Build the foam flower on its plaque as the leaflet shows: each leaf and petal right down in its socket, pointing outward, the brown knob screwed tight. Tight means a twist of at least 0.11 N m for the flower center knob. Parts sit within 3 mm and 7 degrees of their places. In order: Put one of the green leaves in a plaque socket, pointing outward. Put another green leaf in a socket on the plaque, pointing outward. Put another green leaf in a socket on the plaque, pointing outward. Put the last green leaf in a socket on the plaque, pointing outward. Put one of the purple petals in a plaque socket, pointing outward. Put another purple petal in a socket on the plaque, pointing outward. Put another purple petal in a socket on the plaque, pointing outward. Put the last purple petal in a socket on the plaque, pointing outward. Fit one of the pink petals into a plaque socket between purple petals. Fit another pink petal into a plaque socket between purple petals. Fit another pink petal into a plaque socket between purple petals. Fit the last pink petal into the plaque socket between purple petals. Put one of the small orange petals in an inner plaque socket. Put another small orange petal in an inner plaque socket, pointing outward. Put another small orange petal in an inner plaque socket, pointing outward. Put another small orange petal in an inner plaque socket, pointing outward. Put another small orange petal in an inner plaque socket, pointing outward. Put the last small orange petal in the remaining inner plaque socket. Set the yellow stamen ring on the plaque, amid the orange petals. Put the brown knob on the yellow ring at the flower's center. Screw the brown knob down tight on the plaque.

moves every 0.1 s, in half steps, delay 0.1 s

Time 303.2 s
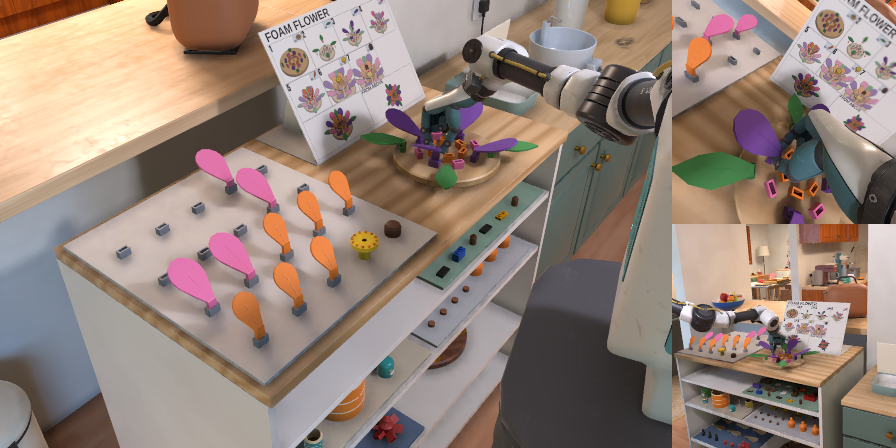C537 R547678558492599487414500552004t515533624i516558625m507545562r490543556l478542551e602617480

R487488483525500468500t502508498i501493498
R487490485525500470500
R491494491516500481500t501508498
R496496496507500493500
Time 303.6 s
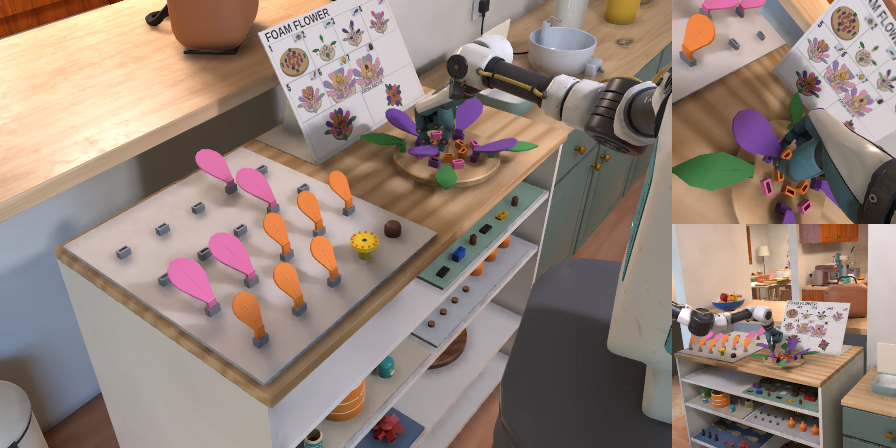C537 R546677557509600499415508552005t515532624i516559626m507545562r490543556l478542551e605622477

hold
hold
hold
hold
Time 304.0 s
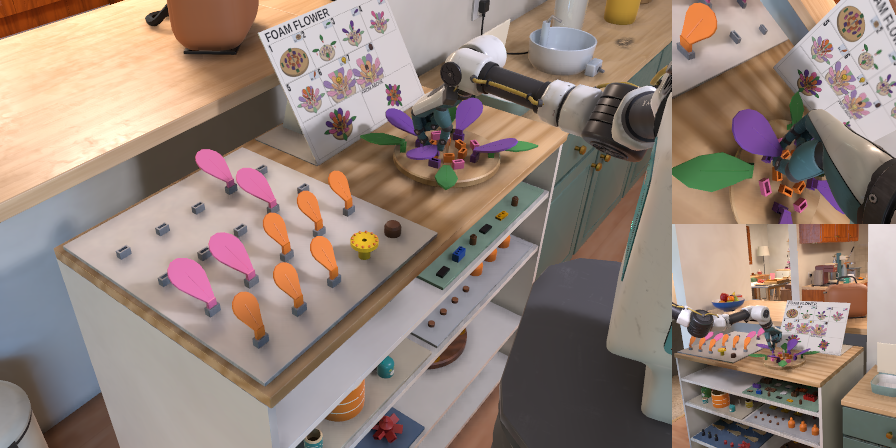C537 R546677557514599504416510552005t515532624i516559626m507545562r490543556l478542551e604623476

R502498496493502507500
R504502498489506513500
R504504498
R500504496
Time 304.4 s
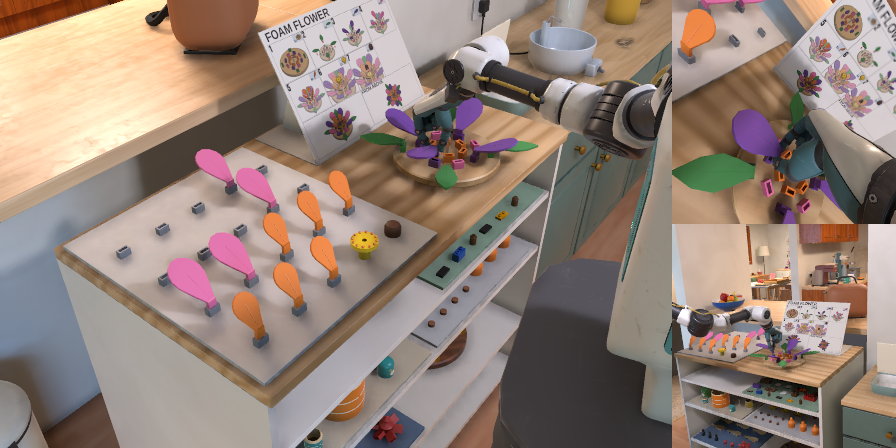C537 R546677556511599501416509553005t515532624i516559626m507545562r490543556l478542551e604622477

R499502494500500502500
R500502496
R502500498496500504500
R502500500493498509500
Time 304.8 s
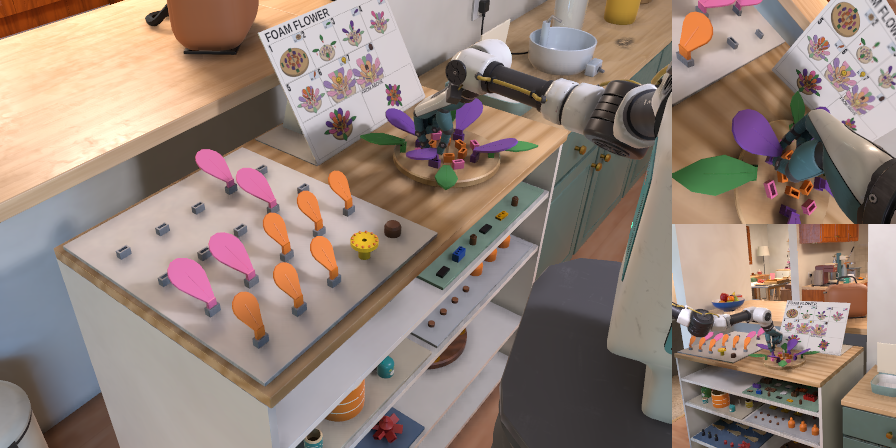C537 R546678556508600498416508554005t515532624i516559626m507545562r490543556l478542551e605622476

R504498500491498515500
R510500503488498519500
R512498503486500523500
R512498503486500523500
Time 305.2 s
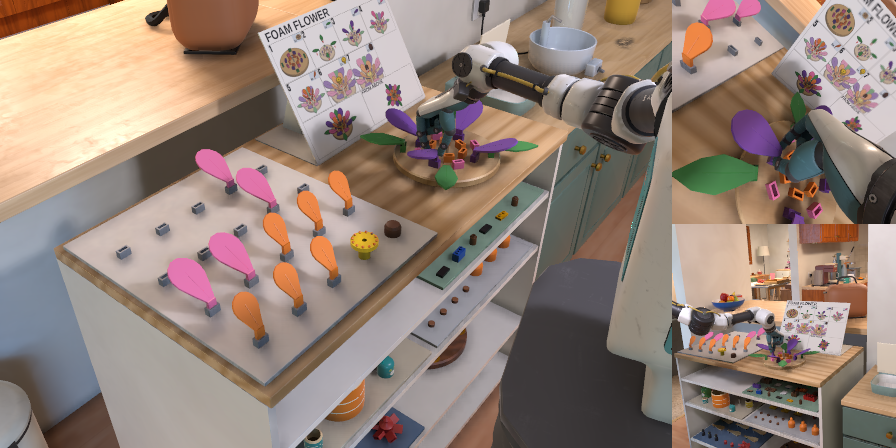C537 R546679557499600492415504553005t515532624i516559626m507545562r490543556l478542551e604620478

hold
R502496496498500506500
hold
hold
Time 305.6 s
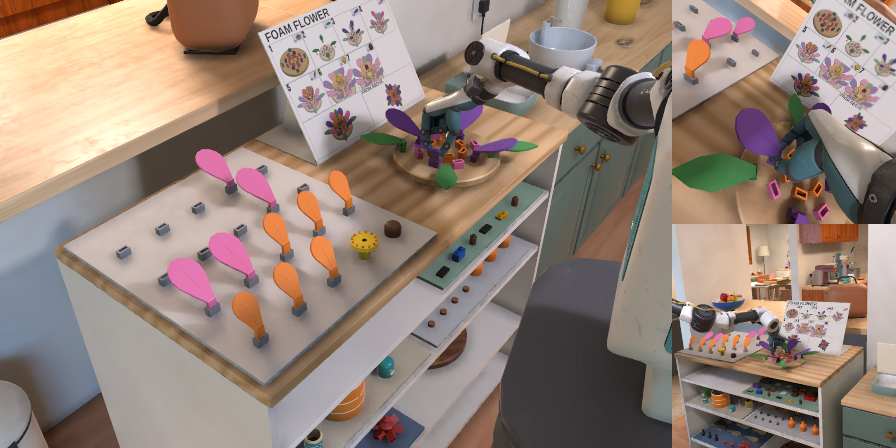C537 R547680558489598485415498553005t515532624i516559626m507545562r490543556l478542551e602618479

R500496496
hold
hold
hold
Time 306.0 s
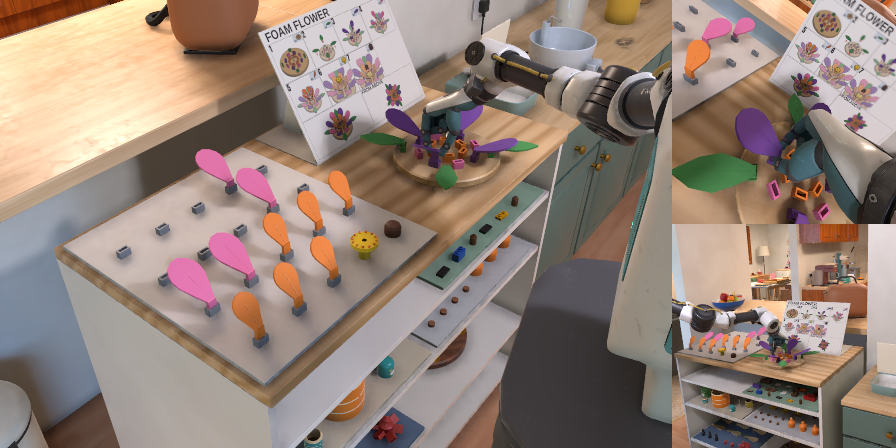C537 R547680558488598486415498553005t515532624i516559626m507545562r490543556l478542551e602618479

hold
hold
R500496494
R501496492
hold
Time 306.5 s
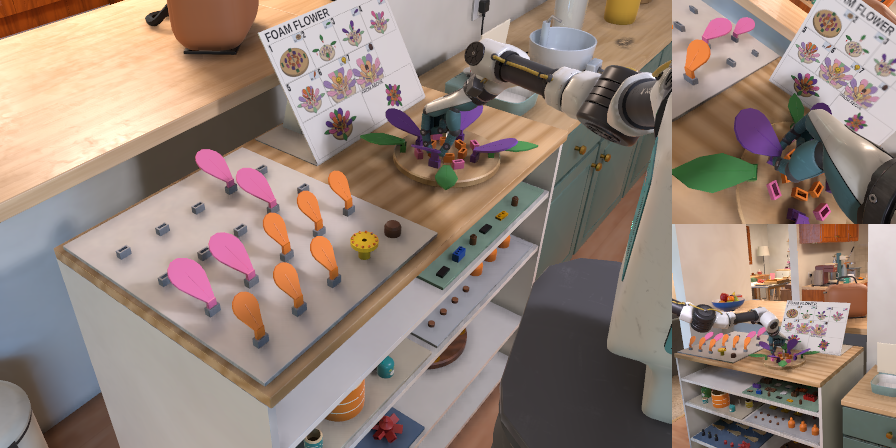C537 R547680557488598485415498553005t515532624i516559626m507545562r490543556l478542551e602618479

hold
hold
R500498494504500496500
R501502492508502495500
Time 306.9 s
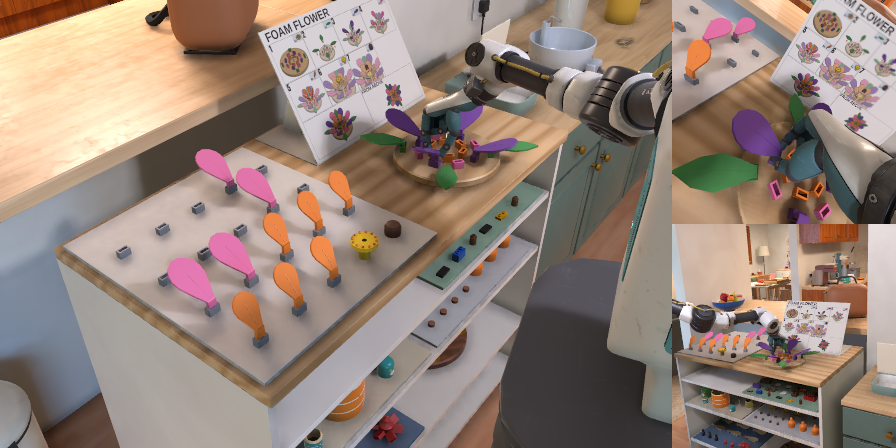C537 R547680557489598486415498553005t515532624i516559626m507545562r490543556l478542551e603618479

R501506492508500497500
R500506494504500498500
R500504496
R500504496
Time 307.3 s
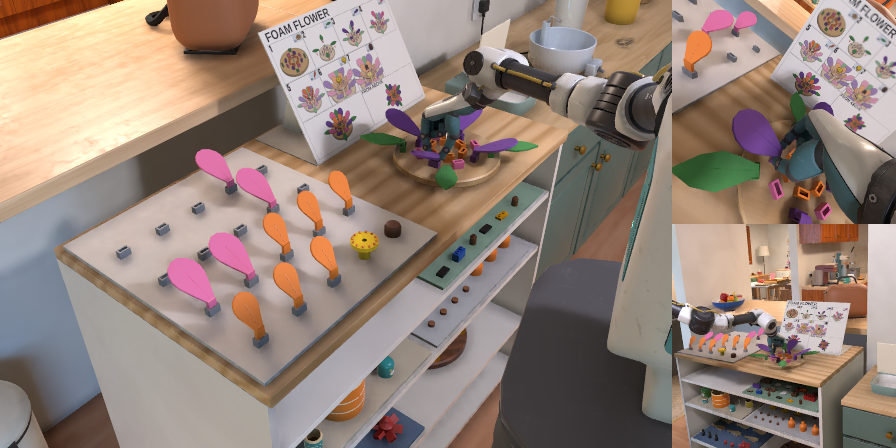C537 R547682557491599490415498553005t515533624i516559626m507545562r490543556l478542551e605619478

hold
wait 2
Rt501504499i500496499
Rt500499500i500499500
Rt500498500i500502500
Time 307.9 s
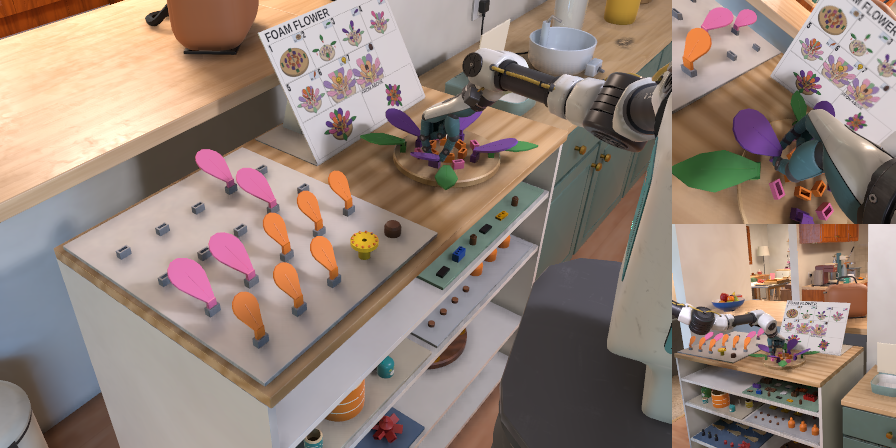C537 R547682557491599490415498553006t515532624i516560626m507545562r490543556l478542551e604620478

Rt500496500i500504500
Rt500493500i499509499m500500502r500499502l500499501
Rt500494500m500497504r500496503l501498505
Rt500497500m500499505r500499505l500499503
Ri500501500m500498508r500499503l501498505
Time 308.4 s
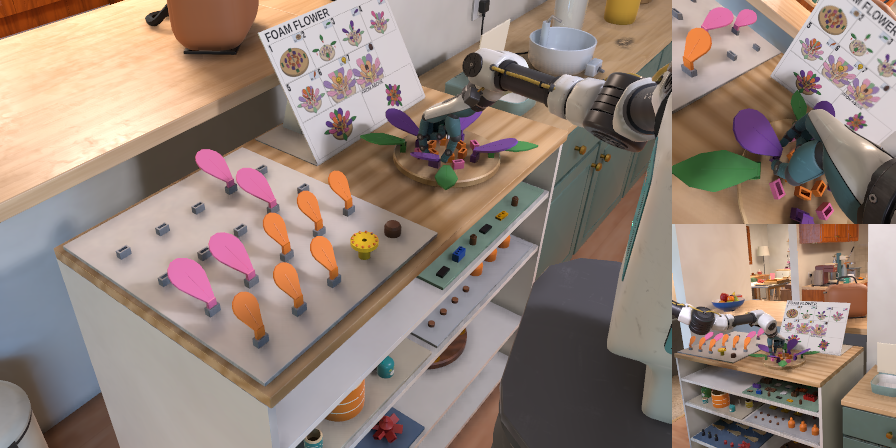C537 R547683557491599490415498553016t515526624i515567625m507545564r490541557l478541553e604620478

R500486496m500500506r500501505l500499504
R500470498m500500502
R498450496500498500500m500500502r500501503
R493438489500494498500m500500502r500500502l501500501
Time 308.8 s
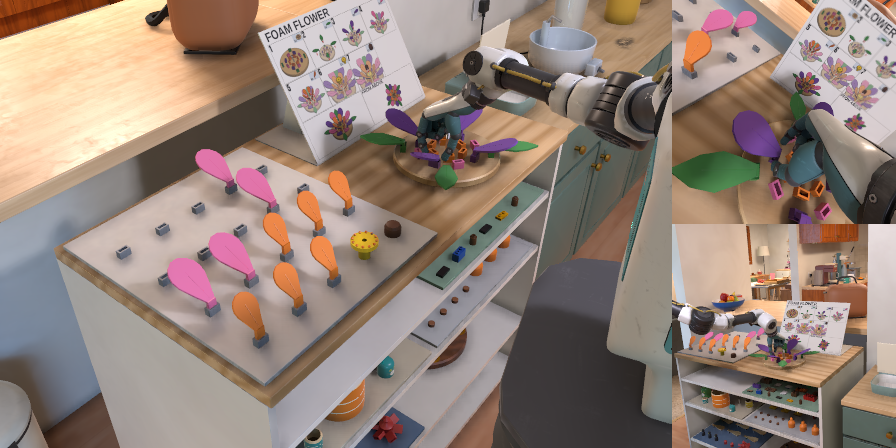C537 R547681557491599490415498553016t515525624i515569625m507543571r490541563l478539558e606619478

R476436474500484498500
R449444456500474496500m500501502
R427456436500464496500r500499501
R410462422502456496500
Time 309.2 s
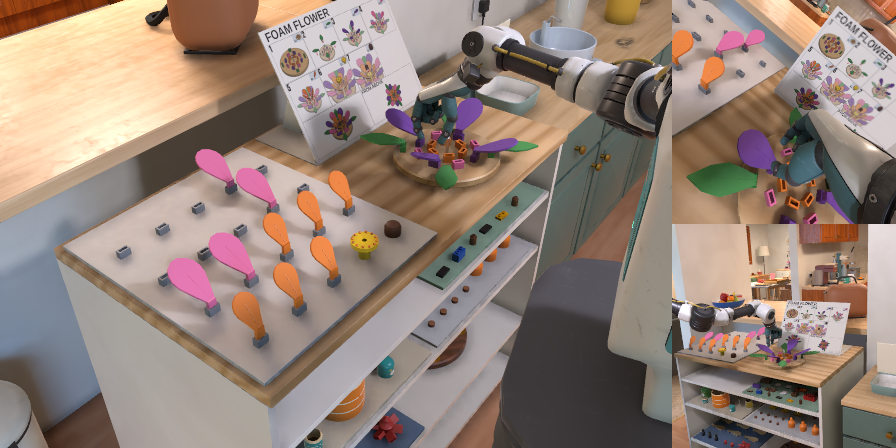C537 R544671554493599489412499547016t515525624i515569625m507543573r490541565l479539559e608616480

R405470414502452498500
R405478410504452500500
R409484410504454500500
R411486408506454502500
